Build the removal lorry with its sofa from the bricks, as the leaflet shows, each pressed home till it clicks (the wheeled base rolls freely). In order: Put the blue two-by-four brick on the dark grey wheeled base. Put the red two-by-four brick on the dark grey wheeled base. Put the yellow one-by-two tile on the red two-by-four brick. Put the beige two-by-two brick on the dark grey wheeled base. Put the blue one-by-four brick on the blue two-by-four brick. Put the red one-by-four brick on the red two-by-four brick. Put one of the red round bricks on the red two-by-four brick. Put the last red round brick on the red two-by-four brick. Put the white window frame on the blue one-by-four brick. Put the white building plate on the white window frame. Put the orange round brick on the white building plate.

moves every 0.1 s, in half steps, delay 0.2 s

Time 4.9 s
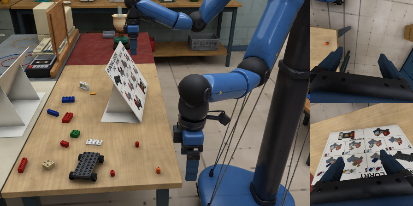C528 R476611587500600500503500400094e552577597 L526629402500600500503500400094e579584460

hold
R507504511500498500500 L506500513500502500500
R516510532499494502486 L513502533500504500500
R528518557499492504500 L524502556499506502500
R537524578500490504500 L531500578501510503500
R544528589500486504500 L535502590501512503500
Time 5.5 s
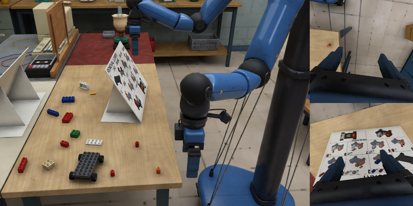C528 R478613592499600500506500400090e554579598 L528630406500600500501500400094e581586462

R547530592500486506500 L538506593499512502500
R547530592500486506500 L538510593501510503500
R545530590500486504500 L535512594501510503500
R544530587499486504500 L536512592502512501500
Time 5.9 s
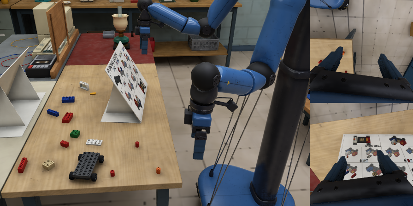C528 R488620612495600499516500401080e565586606 L536631426498600500492499400094e592594476

R542528586499486504500 L537512591502512501500
R544528589500486504500 L536508592500512500500
R545528590500486504500 L538502593501512498500
R544528587500486506500 L538500591501512498500
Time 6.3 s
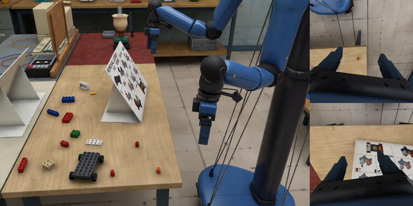C528 R498626631492600497527499404080e575591612 L544633447496600500484500401094e606598490

R542530588500486506500 L538502591501512498500
R544530587499486504500 L539502589501512498500
R545528585499486504500 L535500588501514496500
R544528587499486504500 L529500581501512496500
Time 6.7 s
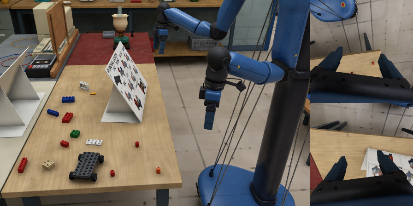C528 R508633651487599495538500407080e583593617 L552633468498600500475499403094e621598500

R542528588499488504500 L525498569501510498500
R542528588499488504500 L520498555501508498500
R542526586498486506500 L514498537503506499500
R544526587500486506500 L509498522503504499500
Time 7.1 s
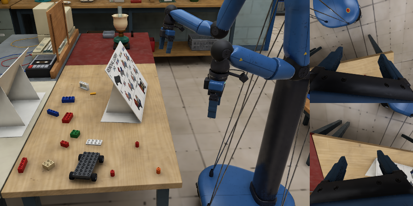C528 R517639671485598491547499412080e586593623 L559633484500600499466499406094e633596501

R544528587499486504500
R545528590499486504500
R544528589499486504500
R539528579499488504500
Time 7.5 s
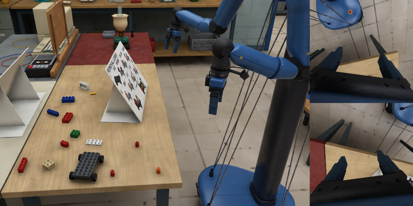C528 R526645688483598488556500417080e586590633 L560633488500600500464500407094e636595499

R531524565499490502500
R522518549499492502500
R516510536499494502500
R511506521
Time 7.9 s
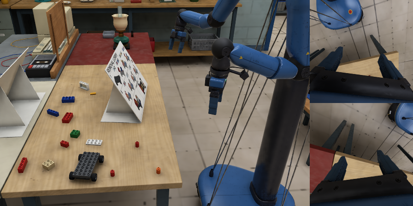C528 R535652707481597484564500423080e585584646 L560633489500600500464500407094e636595500

R504502508
hold
hold
hold
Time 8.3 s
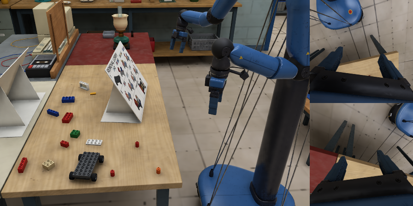C528 R537653711481597483566500425080e585581651 L560633488500600500464500407094e636595500

B501499503
B505498510
B509497519
B514495529
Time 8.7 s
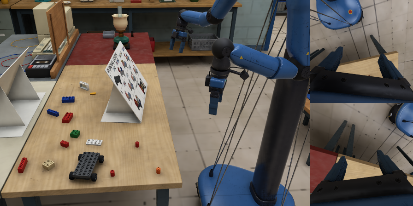C528 R535653710481597483566500425080e584581651 L561633488500600500465500406094e636595500

B518493539
B522492547
B526491554
B529490561
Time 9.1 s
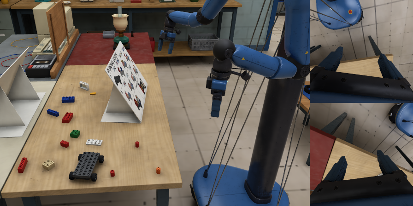C528 R513653702483597481573500432080e570581649 L560633483500600500474500403094e635595502

B531489567
B533488572
B536488576
B537488578
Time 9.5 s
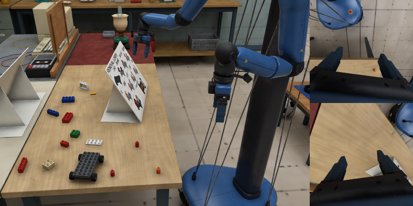C528 R472653680487597478585500448080e540581639 L561633475500600500494500400094e631595507

B537488579
B536488578
B536488576
B535488573
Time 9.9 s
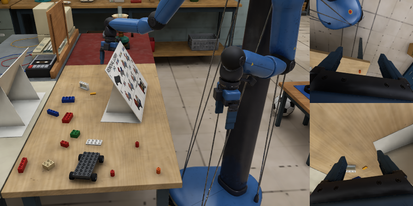C528 R429653642493597476595500470080e505581619 L564633464500600500518500402094e625595512

B533489570
B530490565
B527491558
B523491550
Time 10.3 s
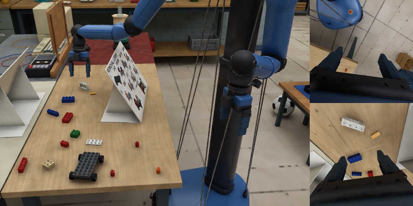C528 R398653598498597475600500492080e477581592 L570633455500600500539500408094e618595516

B519492543
B516494535
B512496524
B507497514
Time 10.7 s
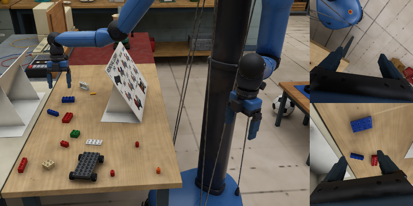C528 R384653566502597475600500507080e461581570 L575633450500600500553500415094e613595517

hold
hold
R504500506500500500500 B500500500
R507510522506500500500
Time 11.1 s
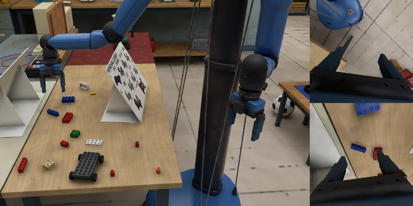C528 R381653557503597475599500510080e457581562 L576633449500600501556500417094e611595517

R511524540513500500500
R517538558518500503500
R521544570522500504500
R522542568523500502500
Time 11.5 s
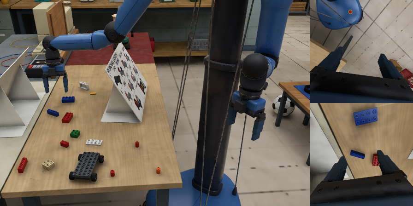C528 R383657564502598481599500510080e458582563 L576633449500600500556500417094e611595518

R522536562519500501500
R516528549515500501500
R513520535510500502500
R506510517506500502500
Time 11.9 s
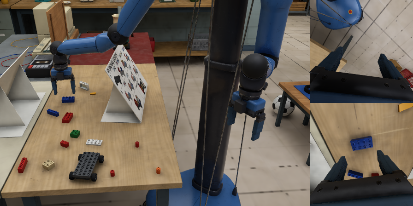C528 R387666578501600496599499510080e461584565 L576633449500600500556500417094e611595517

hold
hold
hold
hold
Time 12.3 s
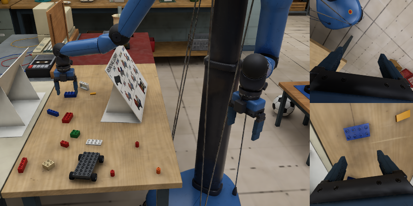C528 R388668581500600499599500510080e463584566 L576633449500600500556500417094e611595517

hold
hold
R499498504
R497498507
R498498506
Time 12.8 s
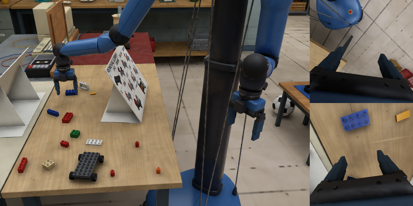C528 R388668581500600499599500510080e463584566 L576633449500600500556500417094e611595517

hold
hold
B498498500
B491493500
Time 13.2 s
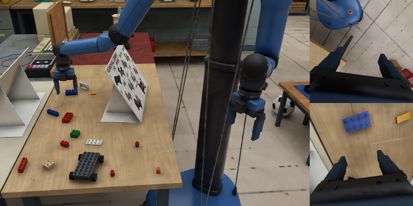C528 R388667582500600499599500510080e462584566 L576633449500600500556500417094e611595517

B482487499
B476482499
B476481499
B480485499
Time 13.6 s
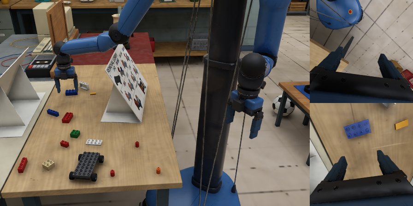C528 R388667588500600500599500510080e462584571 L576633454500600501555501417094e610595522

B488491499
hold
hold
hold
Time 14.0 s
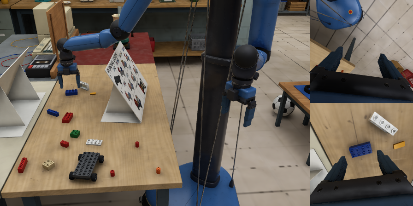C528 R387668601500600498600500510080e461584583 L574632467500600499555499417094e610595533

hold
hold
hold
hold
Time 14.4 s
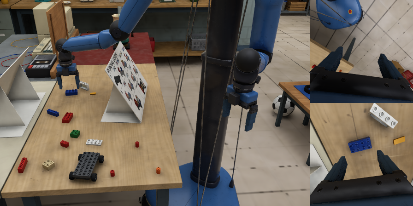C528 R387667597500600500600500510080e461584582 L575633463500600501555501417094e610595533

hold
hold
hold
R500508494
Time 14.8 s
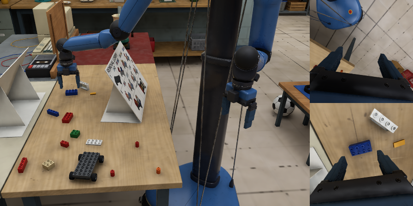C528 R387668599500600499600500510080e461584583 L575632465500600500555500417094e610595533

R500516494
R501512496
hold
hold
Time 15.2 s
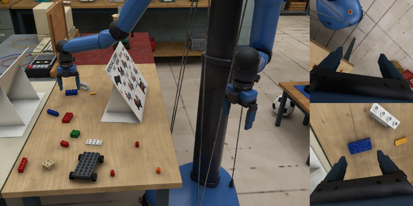C528 R387670597500600500600500510080e461584582 L575633464500600500555500417094e610595533

hold
R499494515500492500500
R497494531500486500500
R498516529500488500500
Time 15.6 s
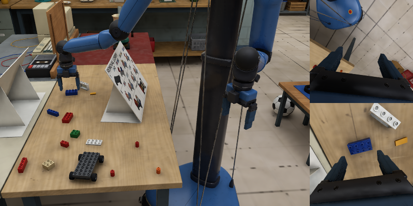C528 R387670598500600499599500511080e461584582 L575633464500600500555500417094e610595533

R498540516500492500500
R500542506
R499530502
R500514500
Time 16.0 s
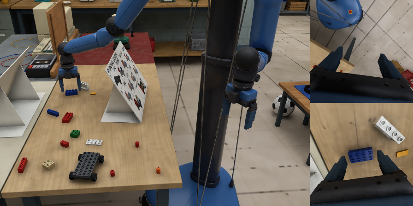C528 R387675603500600499598500519080e456580585 L575633465500600500555500417094e610595533

hold
R500500500
R500500500500500500460
R500500500500500500460
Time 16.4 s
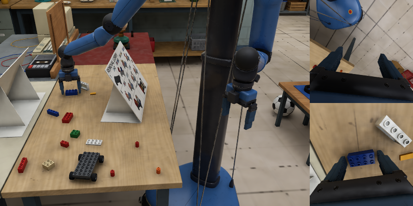C528 R387678603500600500598500519080e453578586 L575633464500600500555500417094e610595533

R500500500500500500460
hold
R500498500500500500460
R500498500500500500490
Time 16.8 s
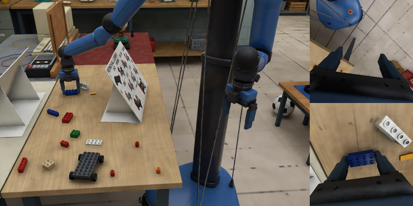C528 R387678603500600500598500519070e453577586 L575633465500600500555500417094e610595533

R502500501500500500490
R500500500500500500490
hold
hold
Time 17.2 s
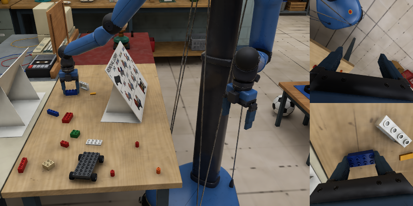C528 R387678603500600500598500519062e453577586 L575633464500600500555500417094e610595533

hold
hold
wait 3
R502498501
hold
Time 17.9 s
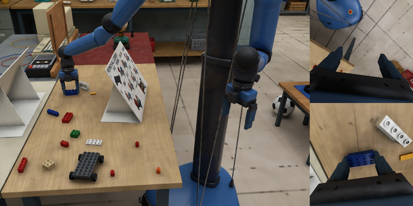C528 R387678603500600500598500519062e452577586 L575633464500600500555500417094e610595533

R502500501
hold
hold
R498476499
R498454493500502500500
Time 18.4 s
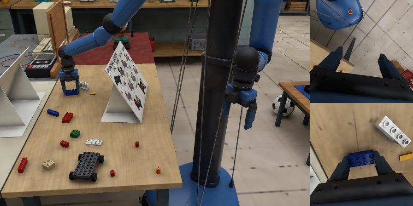C528 R387678603500600500598500519062e453578586 L575633464500600500555500417094e610595533

R503452463500504500500
R507458430500508500500
R513470409500510500500
R516480399500512500500
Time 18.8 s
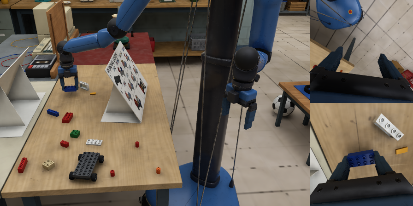C528 R387670600500600500599500517062e460583583 L575633465500600500555500417094e610595533

R515486397498512499500
R513488398498510499500
R511492402498510499500
R513494402498508499500
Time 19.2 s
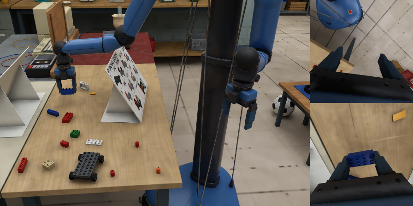C528 R390665578500600500600500509062e468588574 L575633464500600500555500417094e610595533

R516494401500506500500
R518496400500506500500
R518496400498506499500
R518496400498506499500
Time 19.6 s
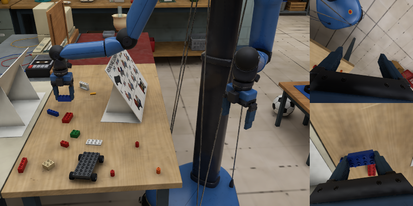C528 R392663556500600500600500502062e471590567 L575633465500600500555500417094e610595533

R520496401500506500500
R524498400500506500500
R528500402498506499500
R528498402498508499500
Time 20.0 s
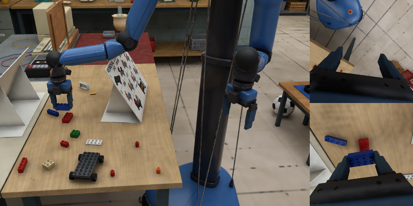C528 R396663537500600500600500498062e471589559 L575633464500600500555500417094e610595533

R526494401498508499500
R528494402498510499500
R528494404500512500500
R527494410500512500500
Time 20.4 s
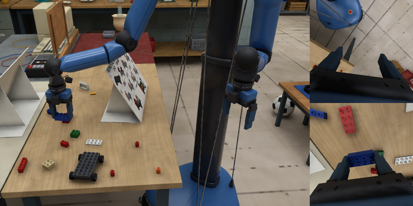C528 R403662512500600500600500492062e471587550 L575633464500600500555500417094e610595533

R525494422498512499500
R520496435498510499500
R516498452500508500500
R512498468500506500500
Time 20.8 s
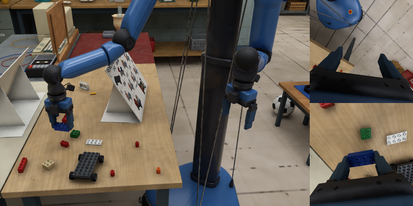C528 R409661492500600500598500482062e470583540 L575633464500600500555500417094e610595533

R506498483
hold
hold
hold
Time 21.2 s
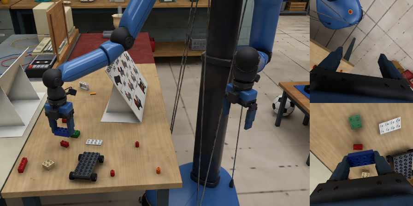C528 R412661484500600500597500478062e469581536 L575633464500600500555500417094e610595533

R500500500 B501503503
B506514513
B513529525
B518540534
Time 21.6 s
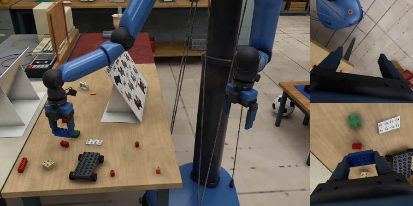C528 R413661482500600499598499479062e469581535 L576632464500600500556500417094e610595533

B519544537
B518541535
B514531527
B507516515
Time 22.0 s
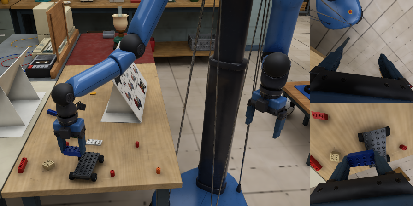C528 R432661450500600500599500489062e481581512 L597633449500600501564500423094e622595523

hold
hold
hold
hold
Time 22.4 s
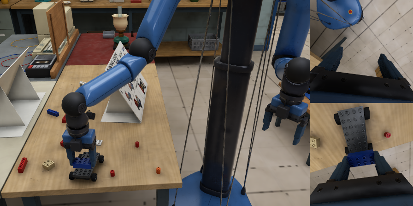C528 R441661439500600500600500493062e489581499 L605633445499600501567501426094e629595518

hold
hold
hold
hold
